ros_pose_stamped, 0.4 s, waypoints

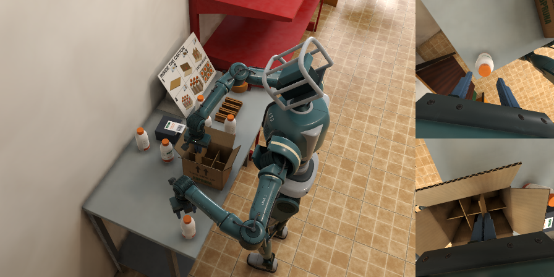R 406 157 1066, 0 -9 -100, 100 0 0, 2. L 328 462 1057, 0 0 -100, -70 -71 1, 55. Base. Camera -48 1089 2432, 25 -58 -78, -92 -39 -1
right_pose: {position: {x: 0.4057, y: 0.1568, z: 1.0658}, orientation: {x: 0.706, y: 0.707, z: -0.031, w: 0.031}}
right_gripper: {position: 0.0020}
left_pose: {position: {x: 0.3275, y: 0.4622, z: 1.0565}, orientation: {x: 0.925, y: -0.380, z: -0.001, w: 0.003}}
left_gripper: {position: 0.0545}
base: {forward: 0.0000, left: 0.0000, turn_left: 0.000}

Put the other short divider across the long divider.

right_pose: {position: {x: 0.4063, y: 0.1569, z: 1.0542}, orientation: {x: 0.706, y: 0.707, z: -0.031, w: 0.031}}
right_gripper: {position: 0.0000}
left_pose: {position: {x: 0.3275, y: 0.4622, z: 1.0560}, orientation: {x: 0.925, y: -0.380, z: -0.001, w: 0.003}}
base: {forward: -0.0001, left: 0.0002, turn_left: 0.000}
